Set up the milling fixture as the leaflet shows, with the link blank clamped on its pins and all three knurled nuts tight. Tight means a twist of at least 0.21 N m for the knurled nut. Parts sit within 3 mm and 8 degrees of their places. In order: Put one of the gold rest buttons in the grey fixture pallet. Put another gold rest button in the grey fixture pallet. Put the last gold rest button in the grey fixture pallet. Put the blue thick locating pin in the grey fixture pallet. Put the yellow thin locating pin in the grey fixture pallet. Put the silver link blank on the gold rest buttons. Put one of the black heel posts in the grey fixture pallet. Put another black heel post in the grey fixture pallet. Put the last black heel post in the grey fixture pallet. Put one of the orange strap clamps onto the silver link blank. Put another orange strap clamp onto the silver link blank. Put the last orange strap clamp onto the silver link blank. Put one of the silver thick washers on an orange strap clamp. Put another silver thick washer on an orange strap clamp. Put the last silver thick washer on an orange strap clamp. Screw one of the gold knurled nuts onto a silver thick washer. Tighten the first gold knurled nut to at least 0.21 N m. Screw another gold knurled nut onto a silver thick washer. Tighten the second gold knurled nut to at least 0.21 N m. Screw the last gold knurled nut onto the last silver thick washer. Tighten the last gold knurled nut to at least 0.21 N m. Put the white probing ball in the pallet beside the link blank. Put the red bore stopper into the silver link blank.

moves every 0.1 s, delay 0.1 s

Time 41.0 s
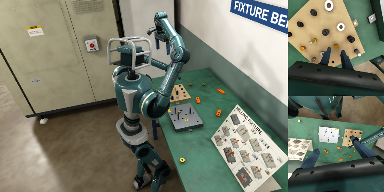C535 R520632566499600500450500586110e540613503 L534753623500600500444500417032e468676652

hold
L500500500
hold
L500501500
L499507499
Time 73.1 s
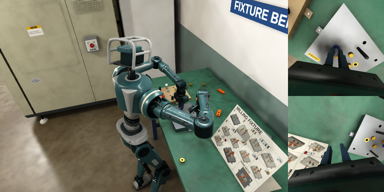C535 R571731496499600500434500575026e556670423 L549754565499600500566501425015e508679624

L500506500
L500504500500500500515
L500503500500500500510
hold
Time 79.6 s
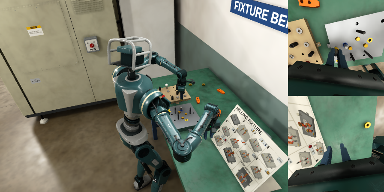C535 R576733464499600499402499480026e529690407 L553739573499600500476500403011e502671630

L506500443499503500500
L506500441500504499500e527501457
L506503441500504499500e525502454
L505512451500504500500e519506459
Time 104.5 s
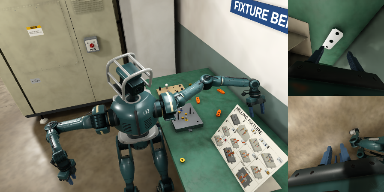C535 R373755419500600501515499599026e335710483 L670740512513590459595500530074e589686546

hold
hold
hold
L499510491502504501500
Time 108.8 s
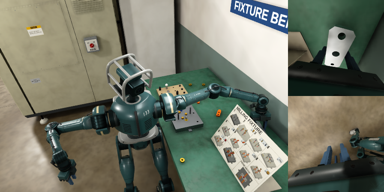C535 R373755419500600501515499599026e335711483 L669759497498597474600501495058e598694529

hold
hold
L500485500
L499470500
L499455501
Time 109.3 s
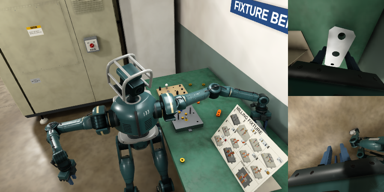C535 R373755419500600501515499599026e335711483 L669756496498597474600501495058e598694529

L499449500
L501448499
L502451497
L501455497
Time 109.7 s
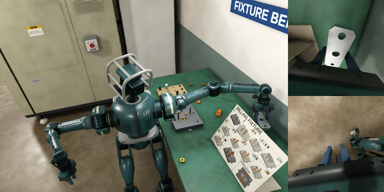C535 R373755419500600501515499599026e335711483 L669737497498597475600501496058e597690529

L498460498
L497462499
L494460498e499482493
L487454493e496476499
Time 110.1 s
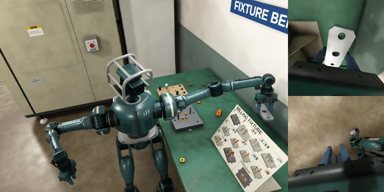C535 R373755419500600501515499599026e335711483 L669720496498597475600501496058e599687523

L479448488e491474508
L470452484e486476518
L462461482e482476527
L455470478e478476530
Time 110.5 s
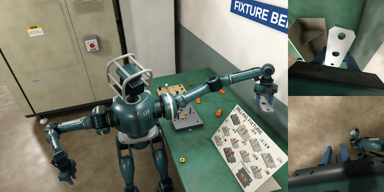C535 R373755419500600501515499599026e335711483 L661701492499597475600500496058e596677526

L449477475500502500500e476475528
L444486475502507500500e479482523
L443492476503511500500e480482518
L446497476503513501500e484484512
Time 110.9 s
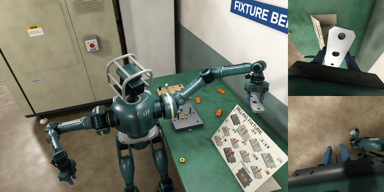C535 R373755419500600501515499599026e335711483 L640691483498597477600500492058e587668538

L447499476503514501500e488487507
L447500476503514500500e493493504
L447501476504514499500
L447502475504514499500
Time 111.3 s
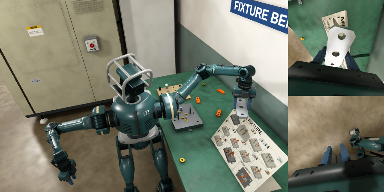C535 R373755419500600501515499599026e335711483 L618691473495598483596500473058e582662541

L448507475503514499500
L449513476503514499500
L452522479503514499500
L461533482503514498500
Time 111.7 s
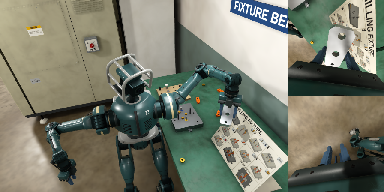C535 R373755419500600501515499599026e335711483 L597694464495599490589500454058e581660539

L472544486503514498500
L486552492503514498500
L495556497503513498500
L498554499503513498500
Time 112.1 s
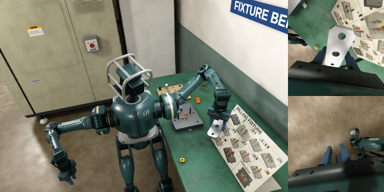C535 R373755419500600501515499599026e335711483 L585711458497600496578500438058e585663535

L499546500502511498500
L500534500501507499500
L500522501500503499500
L500509501
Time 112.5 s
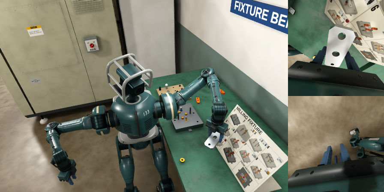C535 R373755419500600501515499599026e335711483 L584731458500600500568500427058e589667533

hold
L500498500500500500500
hold
B500500502
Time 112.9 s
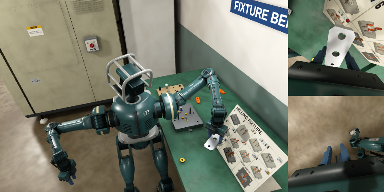C535 R373755419500600501515499599026e335711483 L584734458500600500567500426058e589667533

B499499507
B498497517
B497496528
B496495538
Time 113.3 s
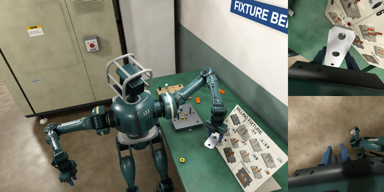C535 R375755416500600501511499599026e335711480 L585734463500600500570500428058e588667535

B495493547
B494492556
B493491564
B493490569
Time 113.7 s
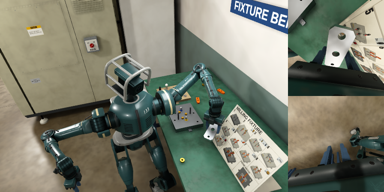C535 R385755406499600501497499600026e337711465 L586734482500600500579500439058e580667553

B493489575
B492488580
B492488582
B491488583
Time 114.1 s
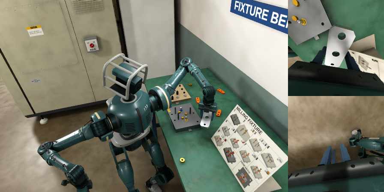C535 R404755392499600501475499597026e343711440 L583734511500600500591500458058e562667578

B492488583
B491487584
B492488580
B492489576
